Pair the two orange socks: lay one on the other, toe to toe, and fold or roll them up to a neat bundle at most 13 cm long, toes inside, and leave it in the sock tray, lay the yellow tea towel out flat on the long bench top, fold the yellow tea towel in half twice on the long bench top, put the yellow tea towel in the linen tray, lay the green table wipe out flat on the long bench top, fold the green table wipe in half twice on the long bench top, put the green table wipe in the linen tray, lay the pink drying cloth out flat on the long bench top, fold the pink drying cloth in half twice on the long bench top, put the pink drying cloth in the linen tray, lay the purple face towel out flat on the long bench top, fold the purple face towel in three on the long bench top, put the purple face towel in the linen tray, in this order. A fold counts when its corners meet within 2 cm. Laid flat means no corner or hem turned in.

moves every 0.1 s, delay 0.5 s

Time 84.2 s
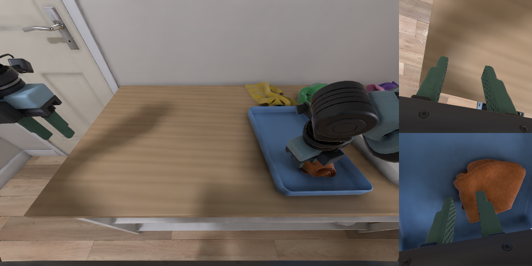C549 R576583299534594509591465524033e630531265 L411565307500600499600500509045e363524249 E500549

R511479508499509512500
R514482510499509512500
R517485512498508511500
R515490510499506508500
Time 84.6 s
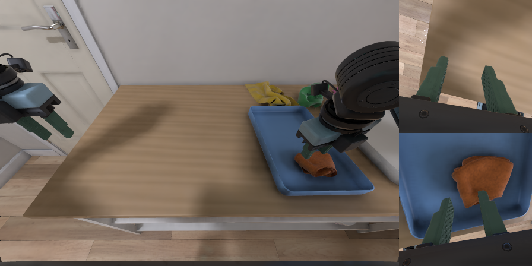C549 R576570299523597505596476516040e632525261 L411564307500600500600500509045e363524248 E500549

R511495507499504505500
R505498504500502503500
R502499501500501501500
hold
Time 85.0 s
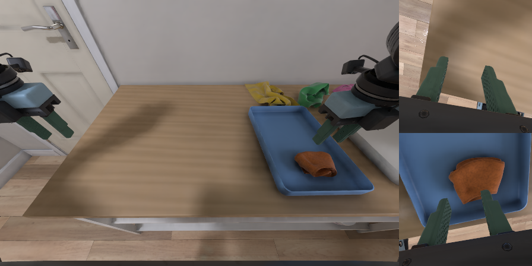C549 R582562304506600501600494504040e636525255 L411564307500600500600500509045e363524249 E500549

hold
R500500512500500500504e496495506
R501500524500500500509
R501500535
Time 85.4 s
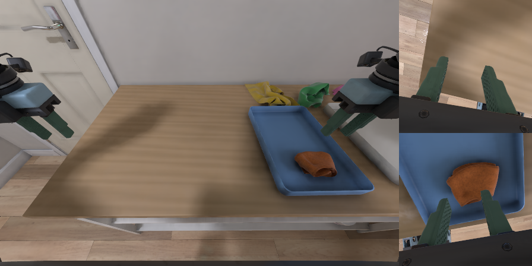C549 R585560306501600500600499500040e637526253 L411564307500600499600500509045e363524249 E500549

R501499541500500500506
R501498545
R502498546501500500506e478493526
R501498546
R501497546501500499506
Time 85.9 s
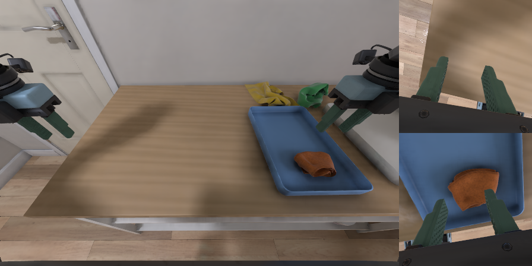C549 R585561313501600500600499500049e634525258 L411565307500600499600500509045e363524249 E500549

R501498546
R502498545501500500508
R502498543
R502498540
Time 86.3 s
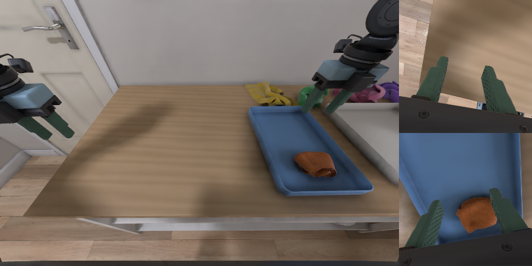C549 R586559332500600500600500499061e624522270 L411564307500600499600500509045e363524249 E500549

R502498533
R502498524
R501498515
hold
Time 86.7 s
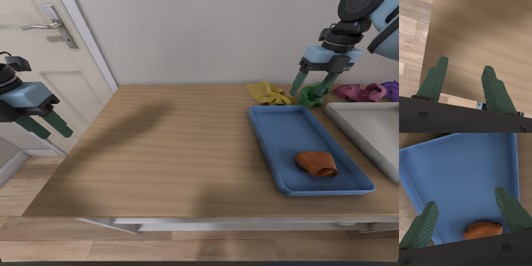C549 R587558351500600500600500500075e609521282 L411564307500600500600500509045e363524248 E500549

hold
hold
R507506502502500499494
R513512504504500500484e514503495
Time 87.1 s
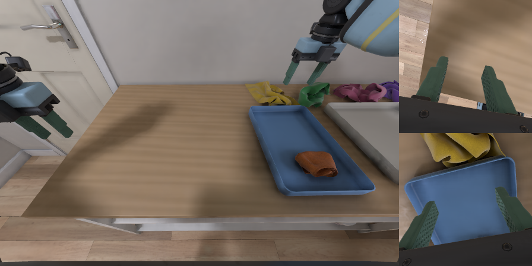C549 R587558363500600500600500500075e595520290 L411564307500600499600500509045e363524248 E500549

R519518505506500500500
R522520506507500500490
R523522506507500500500
R523521507508500500489
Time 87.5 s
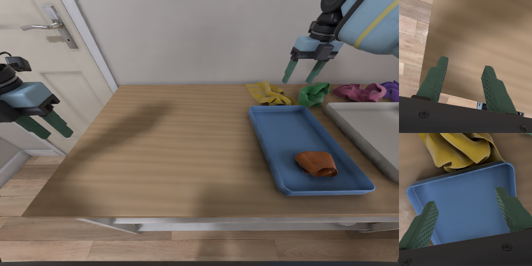C549 R588557364501600501600499500074e595521290 L411564307500600500600500509045e363524248 E500549

R523521507508500500500
R522521507507500500496
R517516505506500500500
R512510503504500500500
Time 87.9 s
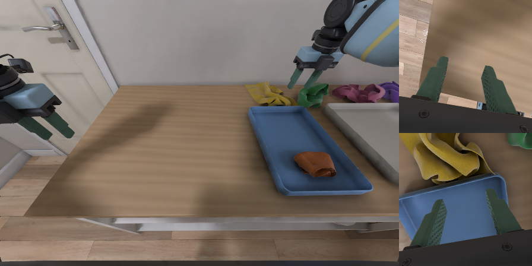C549 R596567367501600509600499500049e604525286 L411565307500600499600500509045e363524249 E500549

R506504502
R502501501
hold
hold
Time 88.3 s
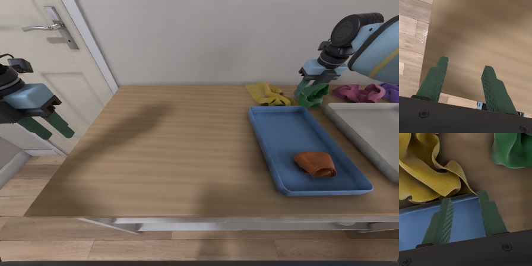C549 R606576370501598520600499499033e611531283 L411565307500600500600500509045e363524249 E500549

R500504501500499500500
R499508502500497500500
R499512502499495500500
R499514502499494500500
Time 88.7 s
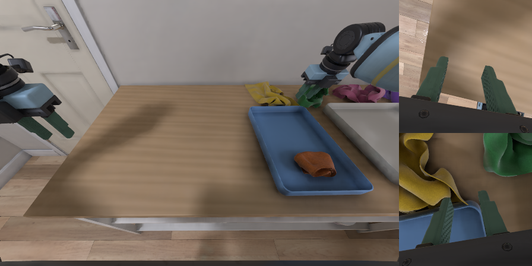C549 R608577370501597522600499500033e612531282 L411565307500600500600500509045e363524249 E500549

R499516502499496500500
R499516501499498500500
R500516500
R501515500e501504500
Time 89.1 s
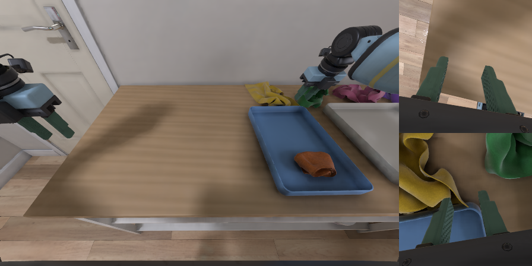C549 R608580371500598522600499504033e611533283 L411565307500600499600500509045e363524249 E500549

R501512500
R501508500
hold
R500501500
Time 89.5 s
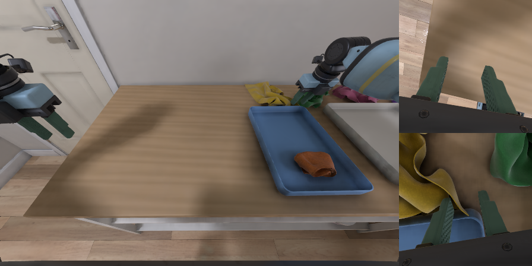C549 R607587371499598521600499508033e610536284 L411565307500600499600500509045e363524249 E500549

R500500500500500500494
hold
hold
hold
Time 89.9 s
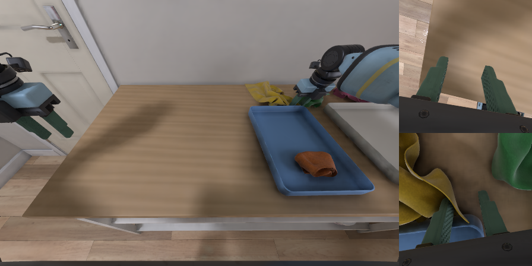C549 R608590371499598521600499508033e611537284 L411564307500600500600500509045e363524248 E500549

R500500500500500500493
hold
R500500500500500500493
hold
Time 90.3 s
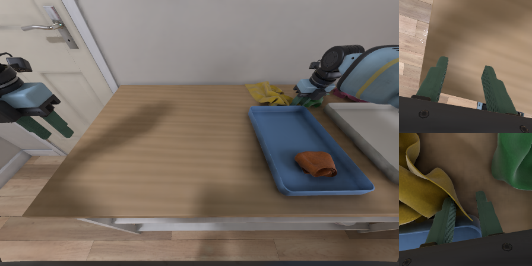C549 R608590371499598521600499508027e611537284 L411564307500600500600500509045e363524249 E500549

hold
hold
R500500500500500500495
hold
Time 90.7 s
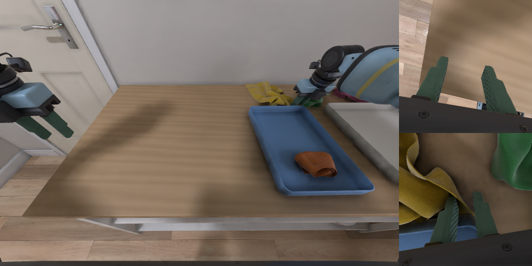C549 R608590371499598521600499508014e611537284 L411564307500600499600500509045e363524249 E500549

hold
hold
hold
hold
hold
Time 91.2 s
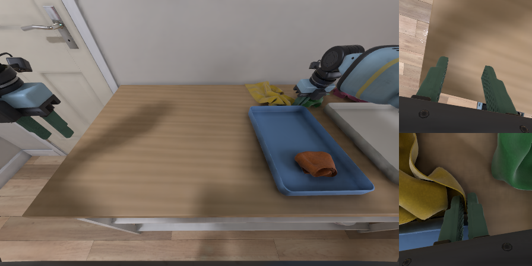C549 R608590371499598521600499508007e611537284 L411564307500600499600500509045e363524249 E500549

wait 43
R500500500500500500495
hold
hold
hold
hold
hold
hold
hold
hold
hold
R499493501
R499484502
R498475503
R497471502501500500500
R495470502504500500500
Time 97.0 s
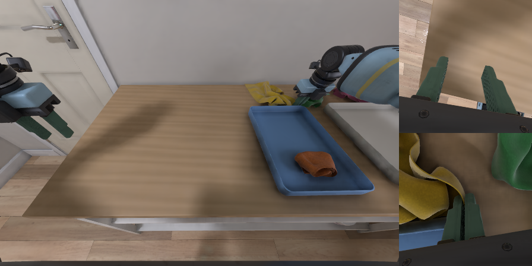C549 R608590371499598521600499508002e611537284 L411564307500600499600500509045e363524249 E500549

R493471503507500501500
R488472502509500501500e514487489
R485474501510500501500
R486480500508499501500
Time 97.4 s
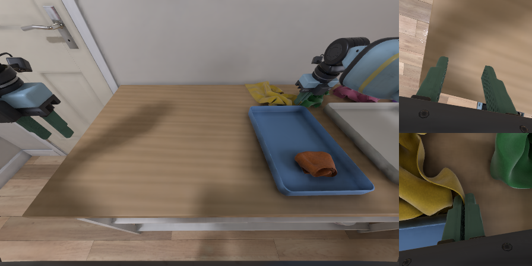C549 R607583372499598521600499508002e609533285 L411564307500600499600500509045e363524248 E500549

R490488500505499501500
R494495501
hold
hold
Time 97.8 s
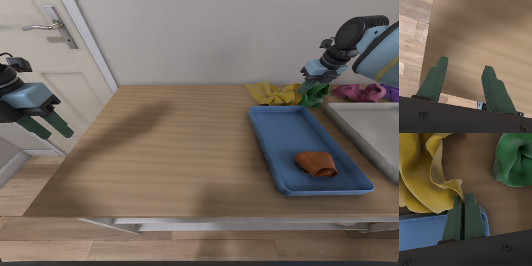C549 R603570373499595531600499508002e615528280 L411564307500600499600500509045e363524248 E500549

hold
hold
hold
hold
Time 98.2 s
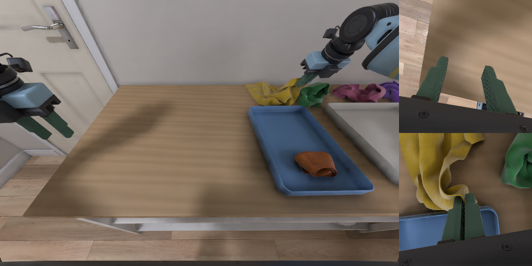C549 R599566373498593538600499508002e616527279 L411564307500600499600500509045e363524249 E500549

hold
hold
R497489503503500500500 L501499501502501500500
R494477506507499501500 L502499501504503500500
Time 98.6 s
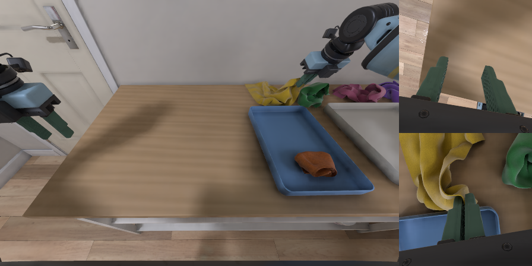C549 R599566373498593538600499508002e616527279 L411564307500600499600500509045e363524249 E500549

R491466509510499501500 L502498501505504500500
R489460511511498501500 L503498501506504500500
R486456511512498501500e498485498 L504498502507505500500
R485456509512498502500 L504498502507505500500
R484455507512497502500 L504497502507505500500
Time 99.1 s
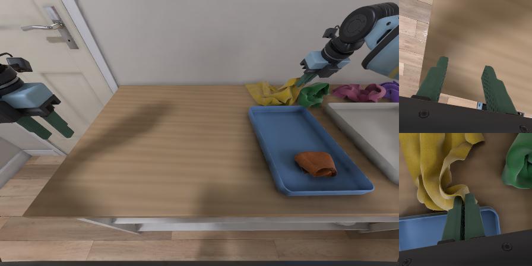C549 R598563374497591540600499508002e616526278 L412564307500600501600500508045e363524248 E500549

R484454505512497502500 L504497502507505500500
R483455502512497502500e500486496 L505498502508506499500
R483456500511497502500 L506499501508507499500
R483457500510497502500 L506498501508507499500
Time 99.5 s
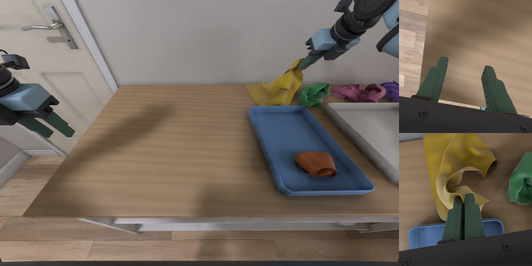C549 R593545378495583555599499511002e616520277 L413563308500599511600500501045e362525246 E500549

R482457502509497502500 L506498501508507499504
R480457502510497502500 L506498500508507499500
R478458501510496502500e493486500 L507498499508507498500
R475460501510496502500 L508498500509508498500
